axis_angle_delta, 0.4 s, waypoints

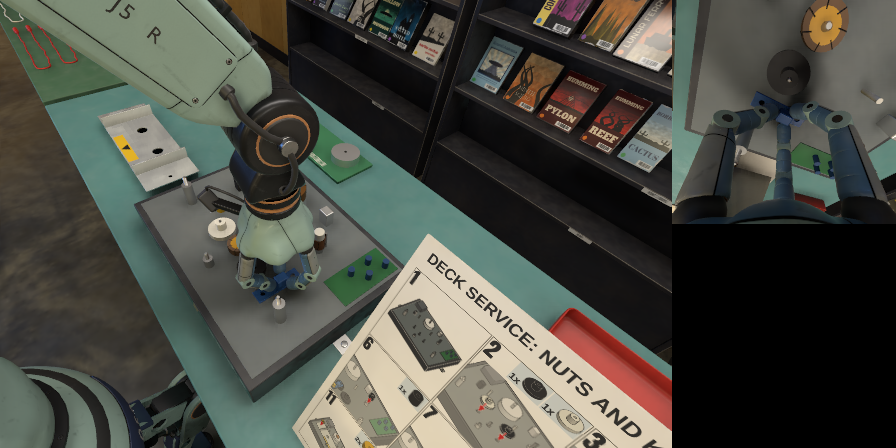R 292 -51 868, 0 0 -100, 100 -8 0, 18, tips 0 -16 146, 14 8 146, -15 9 146. Base. Camera 138 -286 1295, 49 45 -75, 72 -69 6

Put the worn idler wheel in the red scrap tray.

position: 0.0 0.0 1.1; gripper: 1.8; thumb: 0.0 0.1 0.0; index: -0.1 0.0 0.0; middle: 0.1 0.0 0.0
